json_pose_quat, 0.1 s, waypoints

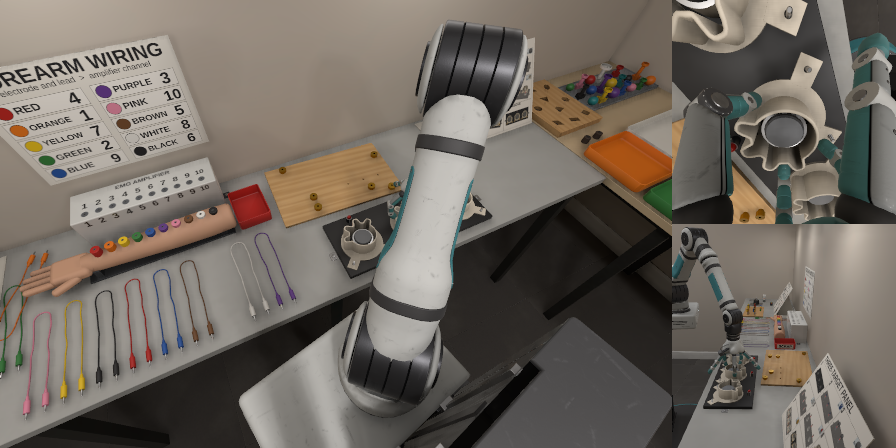R 341 -397 54, 0 2 -100, 0 100 2, 92, tips 0 -54 147, 108 -35 134, 32 44 146, -32 44 146, -112 -36 130. Base. Head -37 54. Camera 0 140 816, 47 -36 -81, -60 -80 0
{"arm": {"position": [0.341, -0.397, 0.054], "rotation": [0.002, -0.001, -1.000, -0.008], "gripper": 0.092, "thumb": [0.000, -0.054, 0.147], "index": [0.108, -0.035, 0.134], "middle": [0.032, 0.044, 0.146], "ring": [-0.032, 0.044, 0.146], "little": [-0.112, -0.036, 0.130]}, "base": [0.000, 0.000, 0.000], "head": [-0.643, 0.935]}

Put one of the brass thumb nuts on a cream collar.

{"arm": {"position": [0.341, -0.397, 0.084], "rotation": [0.004, -0.001, -1.000, -0.005], "gripper": 0.094, "thumb": [0.000, -0.054, 0.146], "index": [0.112, -0.036, 0.130], "middle": [0.032, 0.045, 0.146], "little": [-0.113, -0.036, 0.129]}, "head": [-0.640, 0.933]}
